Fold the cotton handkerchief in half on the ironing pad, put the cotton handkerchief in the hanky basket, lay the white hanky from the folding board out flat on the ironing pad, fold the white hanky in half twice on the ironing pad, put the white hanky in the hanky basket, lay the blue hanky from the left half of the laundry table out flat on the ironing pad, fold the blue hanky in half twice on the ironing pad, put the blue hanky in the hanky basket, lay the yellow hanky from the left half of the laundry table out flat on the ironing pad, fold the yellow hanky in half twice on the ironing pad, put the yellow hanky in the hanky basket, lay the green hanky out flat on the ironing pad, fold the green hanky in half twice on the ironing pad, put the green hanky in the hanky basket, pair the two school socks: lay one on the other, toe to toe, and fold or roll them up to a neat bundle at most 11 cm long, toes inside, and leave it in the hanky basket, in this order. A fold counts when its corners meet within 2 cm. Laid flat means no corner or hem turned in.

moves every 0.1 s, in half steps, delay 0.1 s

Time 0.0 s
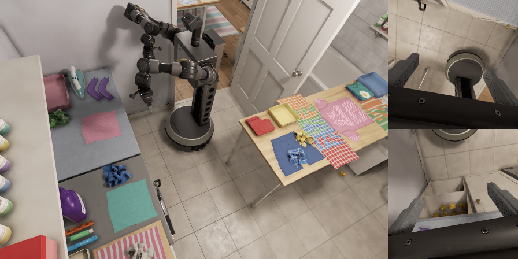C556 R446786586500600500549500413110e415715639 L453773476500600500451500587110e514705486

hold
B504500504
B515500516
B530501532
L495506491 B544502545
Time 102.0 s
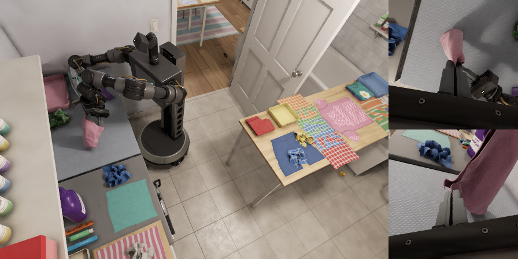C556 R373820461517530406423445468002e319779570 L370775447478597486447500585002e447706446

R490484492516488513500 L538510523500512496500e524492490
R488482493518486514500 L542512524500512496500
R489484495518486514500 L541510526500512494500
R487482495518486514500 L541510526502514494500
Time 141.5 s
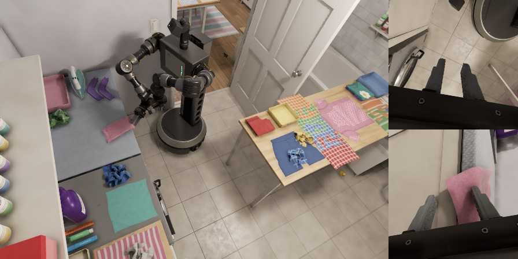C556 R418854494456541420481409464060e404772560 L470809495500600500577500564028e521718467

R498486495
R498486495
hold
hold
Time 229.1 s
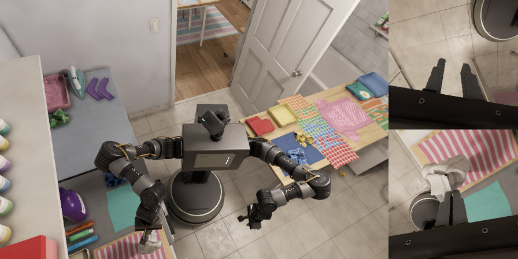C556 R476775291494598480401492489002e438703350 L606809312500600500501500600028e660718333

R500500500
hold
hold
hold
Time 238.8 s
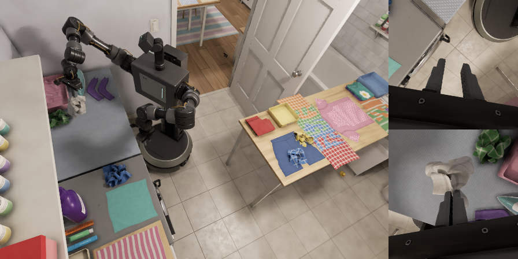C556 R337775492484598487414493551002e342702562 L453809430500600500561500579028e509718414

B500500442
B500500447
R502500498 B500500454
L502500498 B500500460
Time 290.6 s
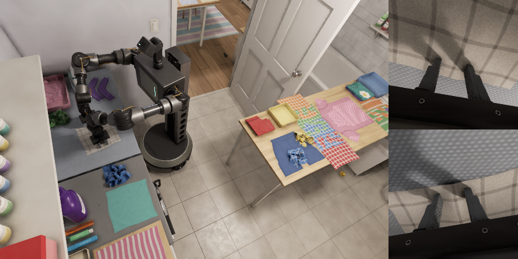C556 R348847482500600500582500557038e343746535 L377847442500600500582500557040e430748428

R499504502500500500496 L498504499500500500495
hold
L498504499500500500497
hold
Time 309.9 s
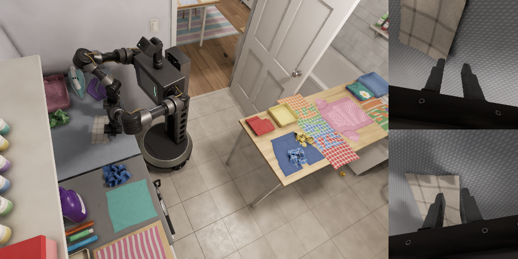C556 R376836503474596489593528525033e355731527 L390836453472596497593528525033e444738416

R451480480503464484504 L511480512513466490504
R448484478503462487500e454506579 L508484512512466492500
R447486476503462487500e466506565 L507486514512466495500e499488507
R447486479503464487500e474504556 L507486516512464495500
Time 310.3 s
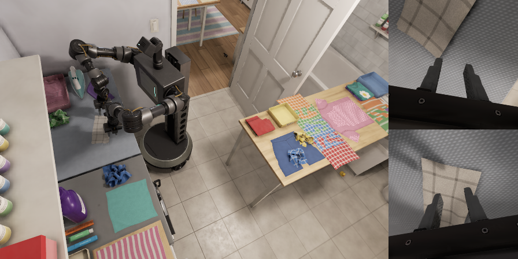C556 R365832498490598486584516552037e340731550 L392832456478598500583518552037e445734417

R449486480503464487506 L508486515512464495506
R447486479502462488500 L508488515512466495500
R446486478503462487503 L507488514512466495503
R448486478503462487500 L506488515511466493500
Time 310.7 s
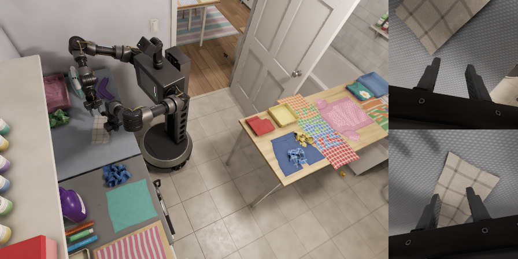C556 R355829495501599487571509570046e338732556 L394829459481598503570511570046e445733417

R450486479502464488500 L507486514511466493500
R454488483501468490500 L507486514509468495500
R463490488502474491504 L507490511508474496504
R474492491502480494500 L504494508507482498500
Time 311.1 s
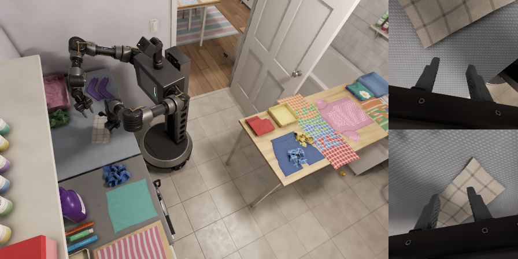C556 R345826491513599490552502585050e337733556 L395826462484598506552503585050e446733417

R484496494501488498500 L503496505504490498500
R493498496500496500500
hold
hold
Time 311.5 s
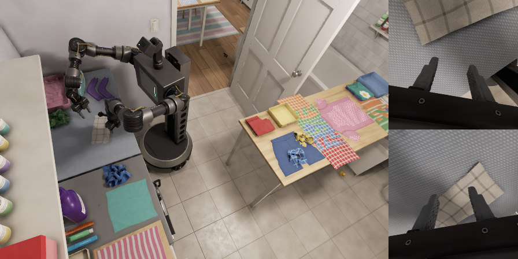C556 R342826490515598492546500589050e338733554 L395826462484598507546501589050e446733417

hold
R506506492500494497500 L491506508502492501500
R513512485500486497500 L480512515503486503500
R519520477498478496500 L469520524502478504500e469512521
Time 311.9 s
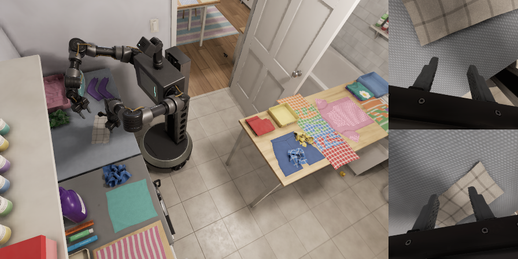C556 R343826489516598492543500590050e338734554 L394826464484598508543500590050e445733417

R526524472500472494500 L461522530500472506500
R529526469498470493500 L459524536502470507500
R529526469498470493500 L458526535502470507500
R530526468497470495500 L460526532502470507500
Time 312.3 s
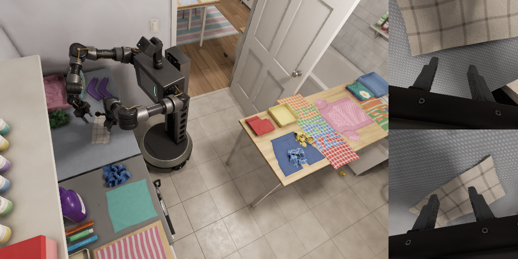C556 R348831483522597495525499597050e340737546 L386831470479598505525500597050e438737423

R529526469498470496496 L460526532500470506496
R529532475500468497500e524514452 L463532529500470506500
R527538481500470497500 L466538521500470503500
R523542488498476499500 L475542511500476503500
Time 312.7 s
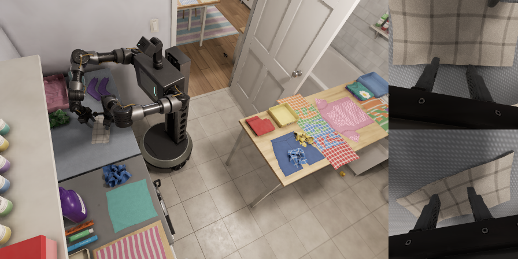C556 R354839477526597500500500600046e345741534 L378839476475597500501500600046e428745432

R516542493498484499500e504538480 L484542507499482502500e478528520
R508532496500490500500e499534489 L492534504e487520512
R504524498e499526492 L497522503500496500500
R500512500e500510497 L502510501
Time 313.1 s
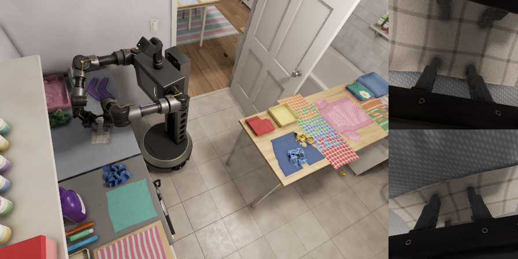C556 R356846476526597502492500600046e346748531 L375846477474597498492500600046e425750435

hold
hold
R500502500500500500495 L500502500500502500495
hold
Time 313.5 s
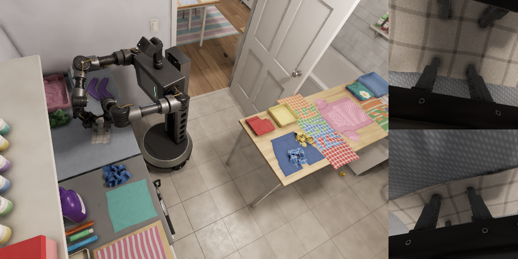C556 R356846476526597502492500600046e346748531 L375846477474597498492500600046e425750435

R500502500500502500495 L500502500500500500495
R500502500500502500497 L501502498500500500497
hold
hold
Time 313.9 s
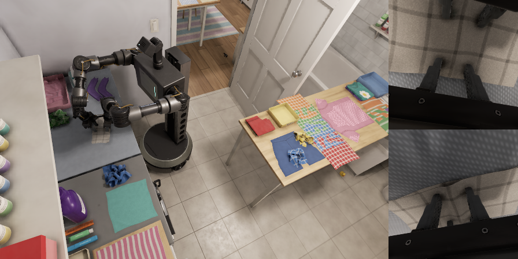C556 R356846476525597502493500600039e346748531 L376846477474597498493500600038e425750435

hold
hold
R500502500500500500495 L500502500500500500495
hold
R500502500500500500497 L500502500500500500497
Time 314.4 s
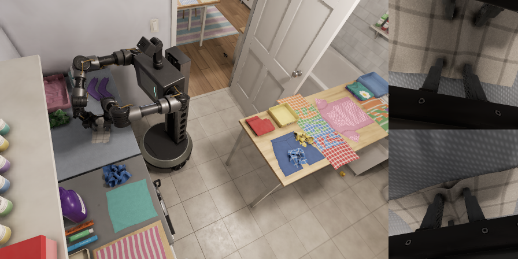C556 R356846476525597502493500600034e346748531 L376846477474597498493500600034e425750435

hold
R500502500500500500495 L500502500500500500495
hold
R500502500500500500495 L500502500500500500495
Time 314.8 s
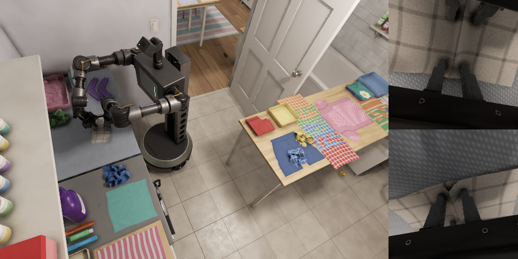C556 R356846476525597502493500600026e346748531 L376846477474596498493500600026e425750435

hold
R500502500500500500497 L500502500501500498497
hold
hold
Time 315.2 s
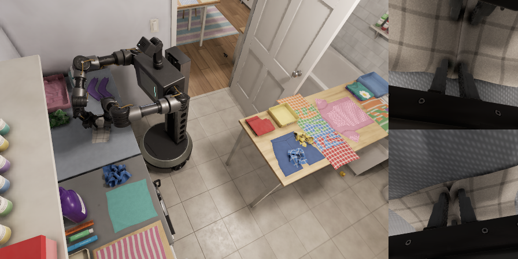C556 R356846476525597502492500600018e346748531 L376846477474597498493500600019e425750435

hold
R499502502501500498495 L500502500500500500495
hold
R497502500500500500500 L500502500500500500497
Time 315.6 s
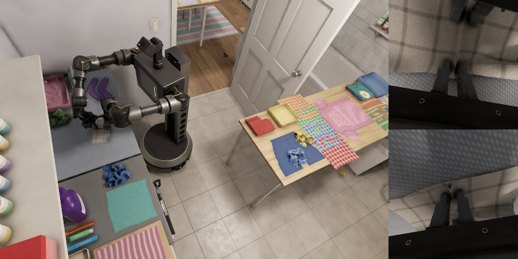C556 R356846476526597502492500600014e346748531 L376846477474597498493500600014e425750435

hold
hold
hold
hold
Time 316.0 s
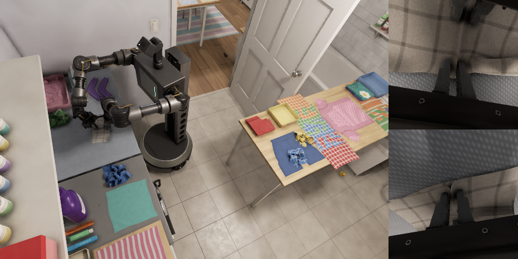C556 R356846476526597502492500600013e346748531 L376846477474597498493500600011e425750435

hold
L500502500500500500505
hold
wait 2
R500502500 L500502500500500500496
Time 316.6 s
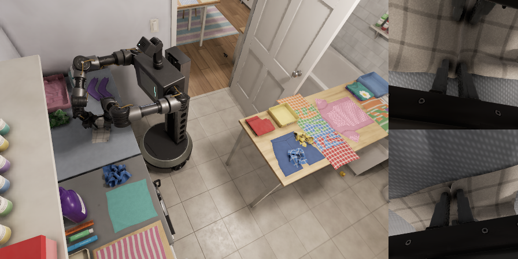C556 R356846476526597502492500600013e346748531 L376846477474597498493500600016e425750435

hold
hold
hold
hold
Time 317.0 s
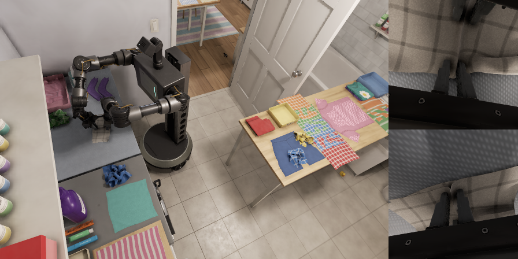C556 R356846476526597502492500600013e346748531 L376846477474596498493500600013e425750435

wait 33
R499502502500500500496 L500502500501500498496
hold
R498502499500500500496 L500502500500500500500
R498502499500502500497 L500502500500500500497
hold
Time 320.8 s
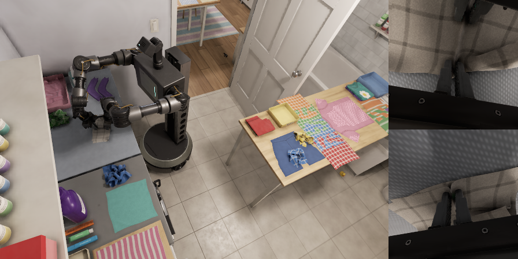C556 R356846476526597502492500600009e346748531 L376846477474597498492500600008e425750435

R499502502500500500506 L502502501500500500505
hold
R499502502500500500497 L502502501500500500497
L500502500500500500497
